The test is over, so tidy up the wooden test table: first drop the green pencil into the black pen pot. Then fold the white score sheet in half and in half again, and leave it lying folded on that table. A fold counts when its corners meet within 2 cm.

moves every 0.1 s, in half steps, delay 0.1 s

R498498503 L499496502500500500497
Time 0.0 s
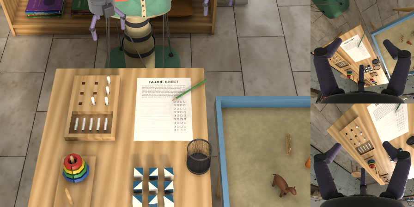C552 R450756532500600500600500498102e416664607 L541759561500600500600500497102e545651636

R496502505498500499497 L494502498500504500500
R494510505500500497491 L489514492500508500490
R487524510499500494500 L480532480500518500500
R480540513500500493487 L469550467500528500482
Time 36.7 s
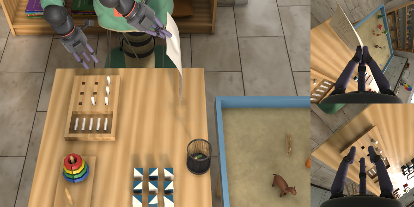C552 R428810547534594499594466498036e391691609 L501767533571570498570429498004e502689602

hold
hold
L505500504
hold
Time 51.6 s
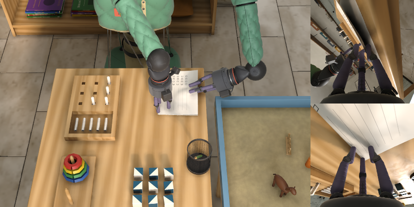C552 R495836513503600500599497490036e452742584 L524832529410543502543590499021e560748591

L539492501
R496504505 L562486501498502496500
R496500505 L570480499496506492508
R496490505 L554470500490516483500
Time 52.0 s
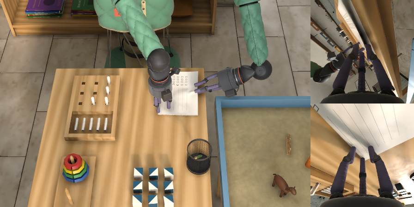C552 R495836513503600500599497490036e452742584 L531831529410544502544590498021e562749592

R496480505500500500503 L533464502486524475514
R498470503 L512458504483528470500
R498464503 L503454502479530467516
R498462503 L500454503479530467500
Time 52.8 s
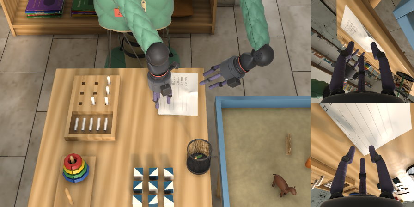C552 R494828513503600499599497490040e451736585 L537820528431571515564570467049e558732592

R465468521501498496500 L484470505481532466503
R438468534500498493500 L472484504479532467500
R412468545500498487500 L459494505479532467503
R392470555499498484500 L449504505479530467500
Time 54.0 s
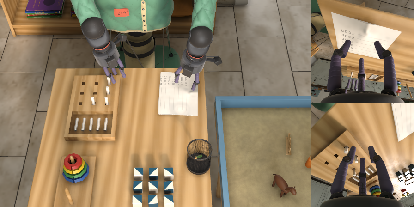C552 R451815535524597499597476495037e411701597 L517821530487599507557514419065e537707594

R401476554500496487500 L460536503487520478500
R414478546501498488500 L473556503491514486500
R426482540500498490500 L486568502
R439484532500498493500 L493570502
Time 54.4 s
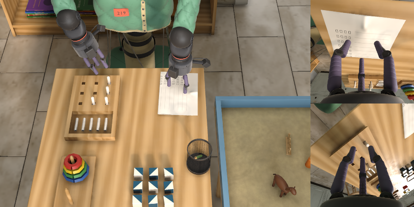C552 R435812543531595499595469497037e398695605 L511827530499600501548501412065e530706593

R454488526 L499558502
R473490517500498497500 L500538503498500499500
R486494509 L502518501
hold
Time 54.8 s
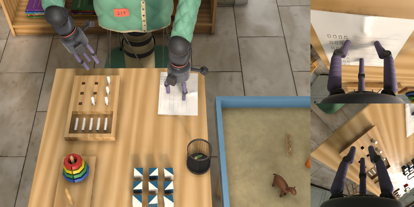C552 R428810547534594499594466498037e392693610 L511836530500600500548500412065e529713590

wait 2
L500500503
hold
R502496501
R503496502
hold
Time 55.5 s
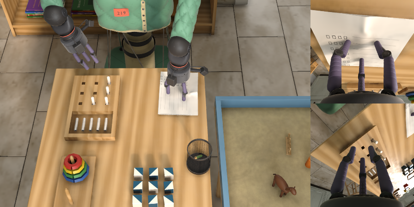C552 R428810547534594499594466498037e392693610 L511837530500600500548500412065e529713590

hold
R502498501
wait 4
L500498503
hold
L504498508500492500500
L511498516500478500500
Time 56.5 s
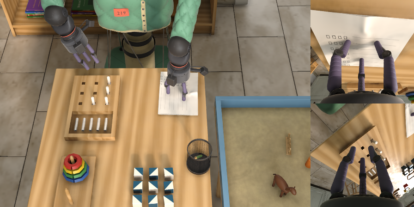C552 R428810547534594499594466498037e392693610 L511837530500600500548500412065e529713590

L517498525500464500500
L520498527500456500500
L518498526500452500500
L516498522500452500500
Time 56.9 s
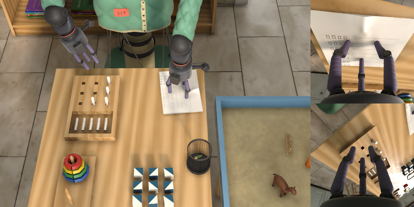C552 R428810547534594499594466498037e392693610 L513837533500600500561500420065e531712591

L513498520500452500500
L510500517500452500500
L508500516500452500500
L508498513500452500500
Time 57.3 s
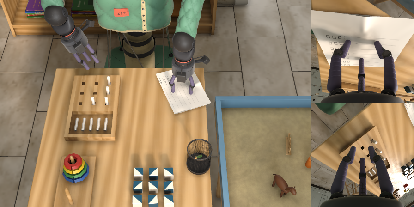C552 R428810547534594499594466498037e392693610 L515837536500600500579500439065e533711593

L508498513500452500500
L508500513500452500500
L506500512500452500500
L506498512500452500500
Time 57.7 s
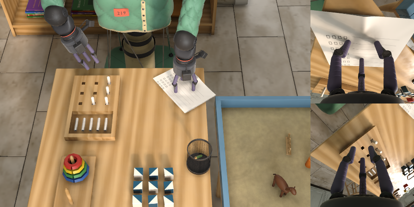C552 R428810547534594499594466498037e392693610 L516837537500600500593500462065e533711594

L506498509500452500500
L506498509500452500500
L506500509500452500500
L506500509500450500500
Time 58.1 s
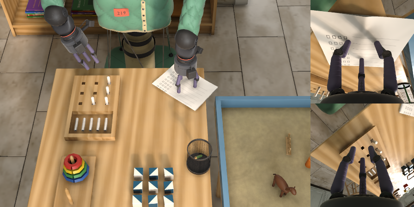C552 R428810547534594499594466498037e392693610 L517837539500600500599500488065e534710595

L507498510500450500500
L507498510500452500500
L506498512500452500500
L506498509500452500500
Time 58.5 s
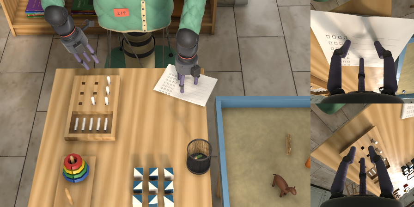C552 R428810547534594499594466498037e392693610 L518837540500600500599500515065e535710596

L506500509500452500500
L506498509500452500500
L506498509500460500500
L504498505500474500500
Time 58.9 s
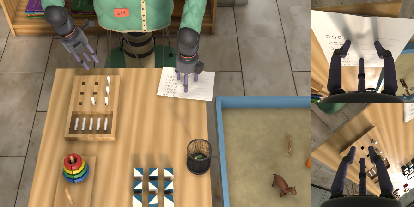C552 R428810547534594499594466498037e392693610 L519837541500600500591500541065e535710598

L502498504
hold
hold
hold
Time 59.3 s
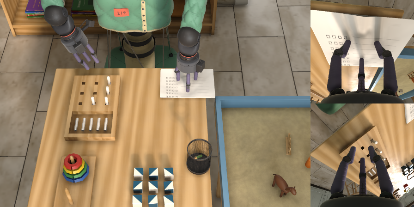C552 R428810547534594499594466498037e392693610 L520837542500600500586500551065e535710598

L499478502500500500503
L502456501
L514436501497506508500
L529430501494512518500
L544444500493520530500
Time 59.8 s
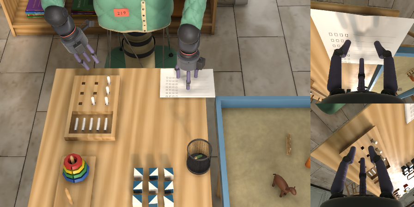C552 R428810547534594499594466498037e392693610 L520832542499600500586501550065e536706600

L556460499491524536492
L560476500491526538500
L562484501489528539489
L560486500489528539500
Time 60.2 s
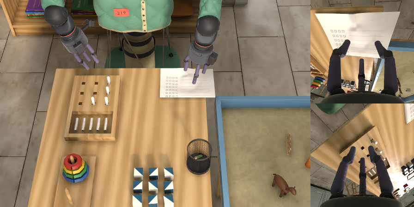C552 R428810547534594499594466498037e392693610 L528825542482598497590517540068e545702605

L560488500487528540500
L560488500487528540494
L560488500487528540493
L560488500487528540500
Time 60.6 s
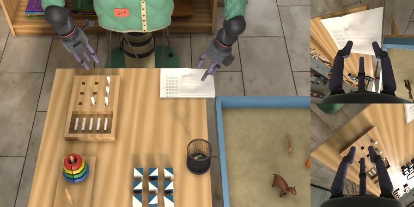C552 R428810547534594499594466498037e392693610 L537823542461592496589539525053e555706607

L559490501489526542500
L553494502489524542500
L548500503490522544496
L540510503491518546500
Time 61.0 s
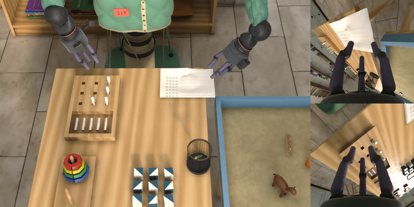C552 R428810547534594499594466498037e392693610 L548822541438579498578562508048e565718605

L533518502493514547500
L523528502496510546500
L516534502497506548500
L509540504499502549500
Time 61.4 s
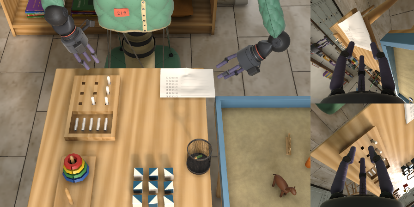C552 R429810547534594499594466498037e392693610 L553825541422563501563578500046e570731603

L505542504500500550500
L503542502502500548500
L500538503501500543500
L499528504500500530500
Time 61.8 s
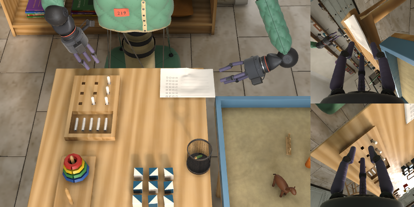C552 R429810547534594499594466498037e392693610 L555831541408540502540592499046e573755600

hold
hold
hold
hold
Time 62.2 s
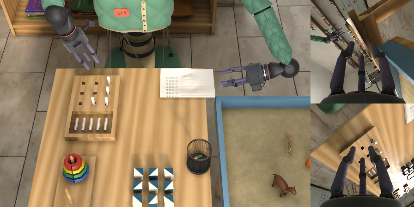C552 R429810547534594499594466498037e392693610 L555835541404528502528596499046e572769600

hold
hold
L482496504
L465498504
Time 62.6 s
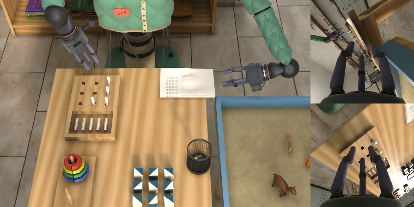C552 R428810547534594499594466498037e392693610 L555835541404528502528596499046e572770600

L448500504
L438500504
L440500503500502500500
L450500503501502498483
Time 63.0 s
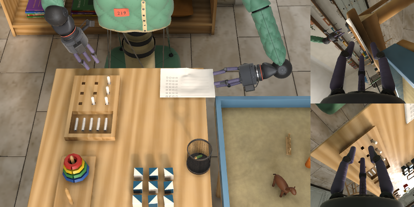C552 R428810547534594499594466498037e392693610 L546836542404527502527596499046e570763599

L470502503
L483504503500500500468
L493506502
L496508502
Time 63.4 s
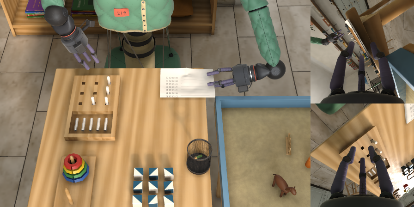C552 R428810547534594499594466498037e392693610 L543837542404528503528596500046e570762598

hold
hold
hold
L499496502500500500493
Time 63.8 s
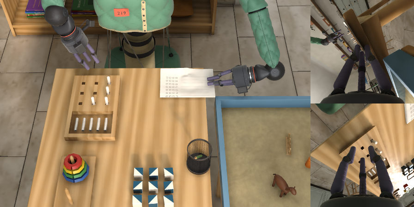C552 R428810547534594499594466498037e392693610 L542838542404527503527596500014e569763598

L499496502500500500493
hold
hold
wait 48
L492480497500500487500
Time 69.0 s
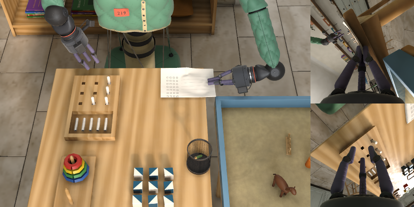C552 R428810547534594499594466498037e392693610 L542838542404527503527596500005e569763598

L487462490499500474500
L480440483499500462500
L474430481499500454495
L473424480498500452500
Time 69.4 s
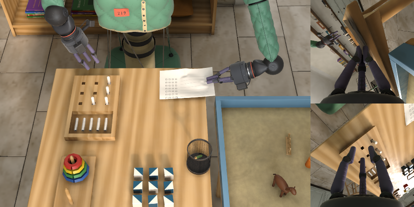C552 R428810547534594499594466498037e392693610 L541833540408540502540592499004e569753598

L473422480498500449500
L473422483498502449500
L473424485498502449500
L473426490498500449500
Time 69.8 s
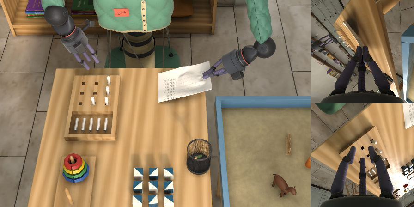C552 R428810547534594499594466498037e392693610 L536821536423563502563578499004e564729599

L474428491499500447500
L472430494499500447500
L472432497499500447500
L471434499498500449500
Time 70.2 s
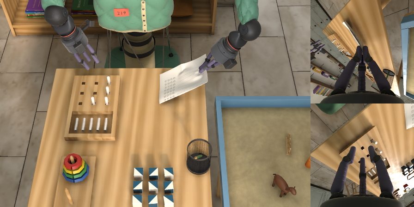C552 R428810547534594499594466498037e392693610 L532811535444583502582557498004e556710603

L472436501498500449500
L470436503498500449500
L470438503498500449500
L469442502498500449500
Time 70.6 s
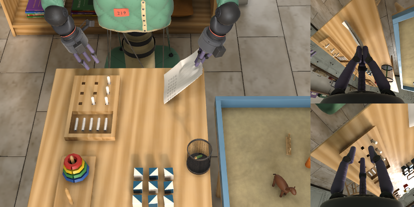C552 R428810547534594499594466498037e392693610 L528801535469595501595531498004e547696608

L469448502498500449500
L467454501499500447500
L466460502499500447500
L463466503499500447500
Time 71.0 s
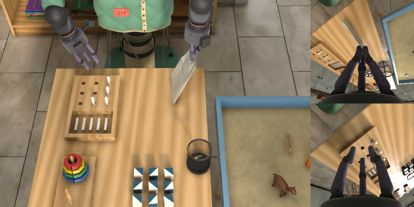C552 R428810547534594499594466498037e392693610 L523793535496600500600504497003e538689611

L462472501498500449500
L459478502498500449500
L457482501498500449500
L456486502498500449500
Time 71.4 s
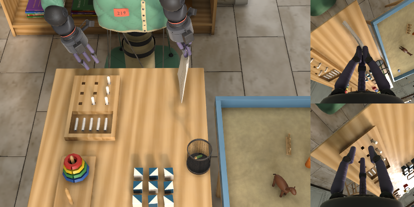C552 R428810547534594499594466498037e392693610 L516789535528596499596472497003e525688608

L456488502498500449500
L458490504500500450500
L460490503499500454500
L472492504499500467500
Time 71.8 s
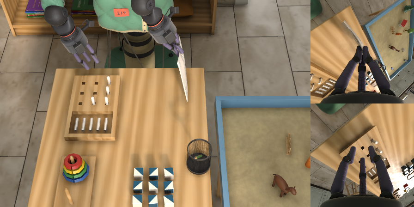C552 R428810547534594499594466498037e392693610 L510788535550587499587450497003e516691605

hold
hold
hold
L502498501
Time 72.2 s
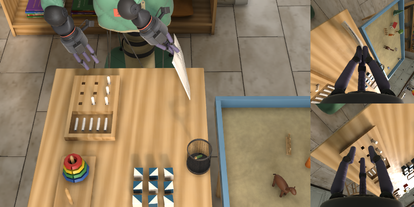C552 R428810547534594499594466498037e392693610 L507787535559580499580441498003e509693602

hold
hold
L496508502
L488524503500500503500
L475546504499500504500
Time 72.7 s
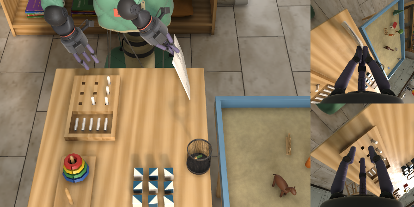C552 R428810547534594499594466498037e392693610 L507787535559581499580441498003e509694602

L463568503500500507500
L453584503499500514500
L448592504499500524500
L448598504501500533500
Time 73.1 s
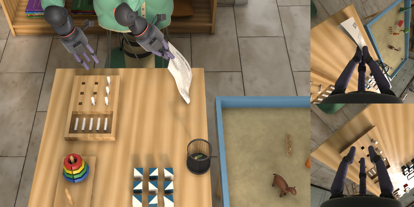C552 R428810547534594499594466498037e392693610 L502797535557582499582443498003e506698599

L452598504500500537500
L470582503500500540500
L493556502500500544500
L516528502500500547500
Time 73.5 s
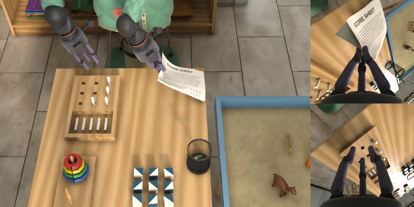C552 R428810547534594499594466498037e392693610 L494813536541591500591459498003e506704595

L530506503499500549500
L537494500502500548500
L540490500502500548500
L538492499502500548500
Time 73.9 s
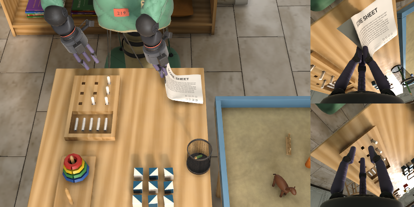C552 R428810547534594499594466498037e392693610 L497816536517599500599483498003e517701597

L539494501500500547500
L537496500500500547500
L536498502500500547500
L536498499500500547500
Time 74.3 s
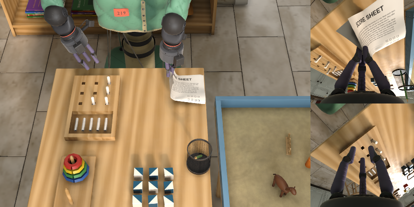C552 R428810547534594499594466498037e392693610 L504816536487599501599513497003e532699600

L536498499500500544500
L527498500500500537500
L517498500
hold
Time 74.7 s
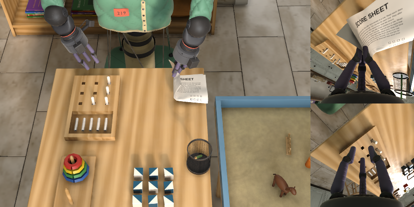C552 R428810547534594499594466498037e392693610 L509816535467594501594533498003e539701601

hold
hold
hold
hold
